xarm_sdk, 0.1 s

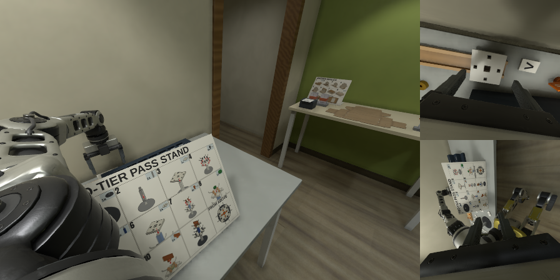R 304 -107 1132, -17 68 -71, 18 -68 -71, 36. L 160 769 840, 1 0 -100, 100 -2 1, 102. Base. Head 48 29. Camera 100 68 1274, 58 65 -49, 74 -67 0
right.set_servo_cartesian([303.9, -107.3, 1131.6, -135.1, -0.2, 14.5])
right.set_gripper_position(277)
left.set_servo_cartesian([159.6, 768.8, 840.3, 179.6, 0.0, 88.8])
left.set_gripper_position(784)
base.move(0.0, 0.0, 0.0)
head.move(48.1, 29.0)

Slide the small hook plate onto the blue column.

right.set_servo_cartesian([304.1, -107.4, 1131.6, -135.0, -0.2, 14.4])
left.set_servo_cartesian([150.5, 766.2, 816.3, 179.6, 0.0, 90.3])
